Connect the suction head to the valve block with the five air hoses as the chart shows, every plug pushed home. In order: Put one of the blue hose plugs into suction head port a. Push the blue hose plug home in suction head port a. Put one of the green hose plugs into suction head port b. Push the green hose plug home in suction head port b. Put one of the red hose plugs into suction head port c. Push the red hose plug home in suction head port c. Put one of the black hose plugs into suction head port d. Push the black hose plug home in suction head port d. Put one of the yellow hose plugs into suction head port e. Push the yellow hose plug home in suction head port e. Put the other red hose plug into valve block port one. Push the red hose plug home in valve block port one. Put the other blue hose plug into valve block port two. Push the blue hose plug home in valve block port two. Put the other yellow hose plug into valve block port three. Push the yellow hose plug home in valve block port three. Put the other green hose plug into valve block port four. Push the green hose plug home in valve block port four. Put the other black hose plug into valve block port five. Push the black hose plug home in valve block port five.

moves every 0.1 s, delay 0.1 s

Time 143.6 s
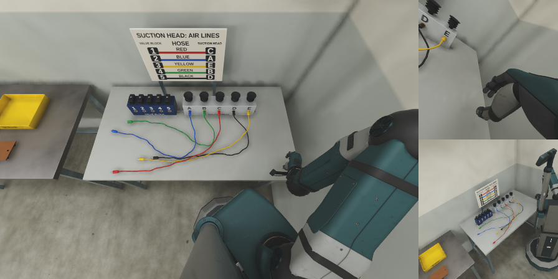C566 R597694308511598518550479584034t515522624i524572626m506571625e585561280 E553566

B434505417
R500500499500500500500 B434506416
B435506417
R501500500 B437505421
B440505427
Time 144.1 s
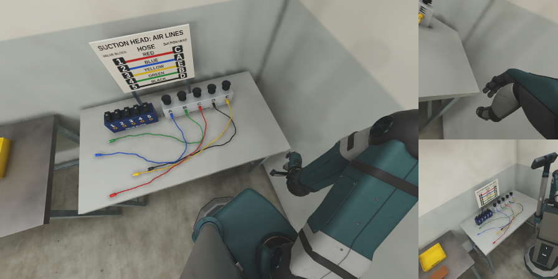C566 R597694308511598518550479584034t515522624i524572626m506571625e585561280 E553566

B445504431
B451504439
B457503447
R500500501 B464502457
B473502467
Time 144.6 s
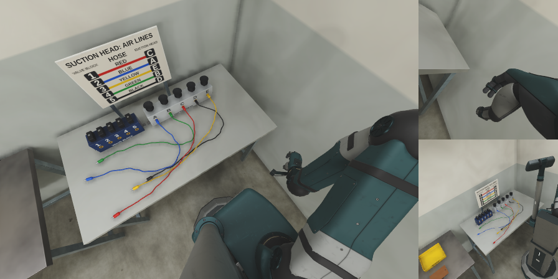C566 R598694308511598518550479584034t515522624i524572626m506571625e585561280 E553566

B482502477
R501501501 B490501488
R500501501 B494501500
B490501511
B480501524
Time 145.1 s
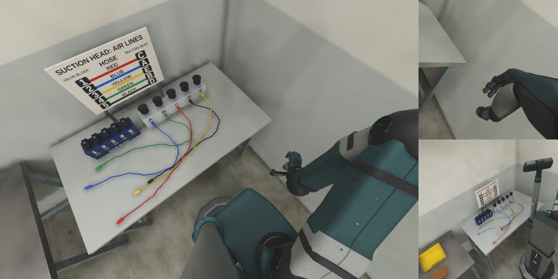C566 R597694308511598518550479584034t515522624i524572626m506571625e585561280 E553566

B468500539
R497499499 B458499555
B449498567
B442496576
B437495582
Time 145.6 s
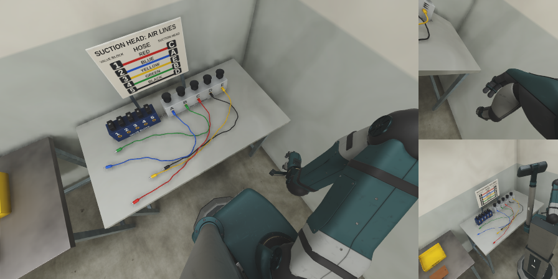C566 R597694308510598518550479584034t515522624i524572626m506571625e584561279 E553566

R499499499 B433495585
B431494586
B431494587
B432494584
R500499500500500500500 B436494577
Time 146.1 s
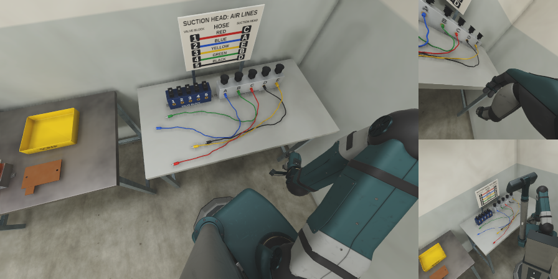C566 R597694308510598518550479584034t515522624i524572626m506571625e585561280 E553566

B441495571
B448496561
R501501500 B457496549
B467497538
R502501500 B478498524
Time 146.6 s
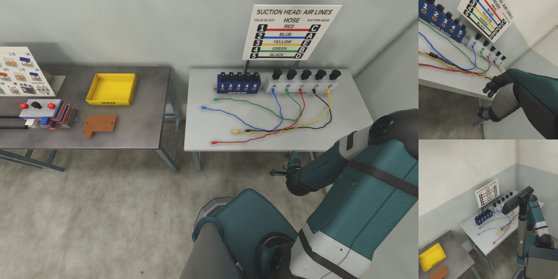C566 R597694308511598518550479584034t515522624i524572626m506571625e585560280 E553566

B489498510
B498498506
B506498511
B512499523
B517499537
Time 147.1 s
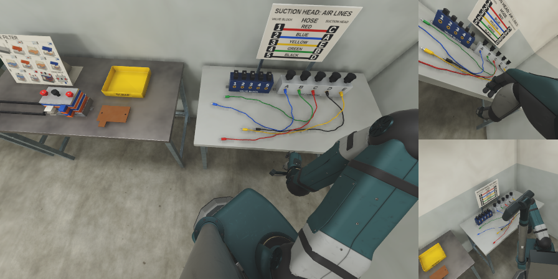C566 R597694308511598518550479584034t515522624i524572626m506571625e585561280 E553566

B522499549
B527500559
R500500501 B531501570
B534501578
B537502584
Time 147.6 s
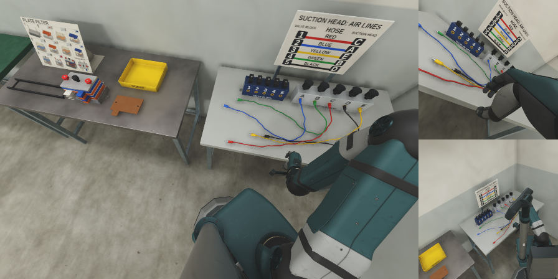C566 R597694308510598518550479584034t515522624i524572626m506571625e584561280 E553566

B539503589
B541503593
R499500500 B542504592
B543504593
B542504591
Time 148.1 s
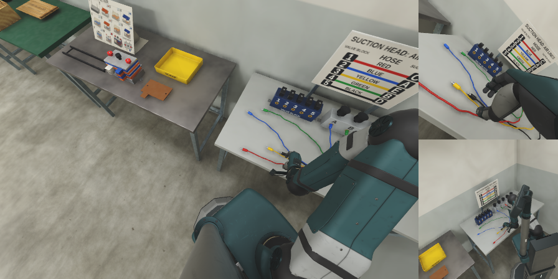C566 R597694308510598518550479584034t515522624i524572626m506571625e584561280 E553566

B540504586
B537504580
B535503573
R500500500 B531503564
B527503556
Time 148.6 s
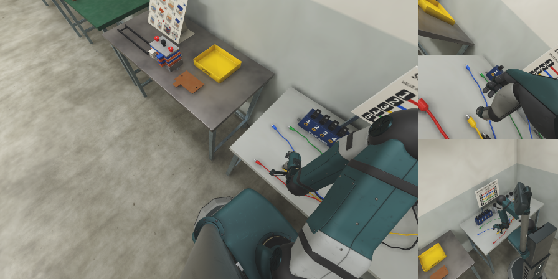C566 R597694308510598518550479584034t515522624i524572626m506571625e585561280 E553566

B522502545
R499499499 B517502533
B511501521
B506501510
R501500499
